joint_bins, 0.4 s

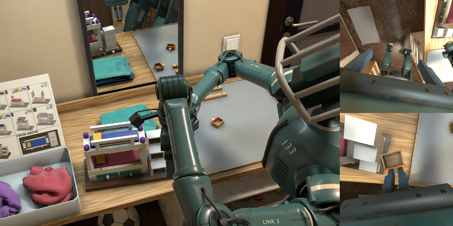R joints 70 52 -80 117 -114 101 109, 410 -256 135, 7 -26 -96, -73 -67 13, 10. L joints 111 27 -73 94 -68 114 -105, 406 95 435, 0 0 -100, 0 -100 0, 110. Torso joints 413. Base. Camera 337 821 1205, 8 -75 -65, -100 -9 -1

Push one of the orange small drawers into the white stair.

128 73 127 87 123 133 193 0 128 128 128 128 128 128 128 255 128 128 128 128
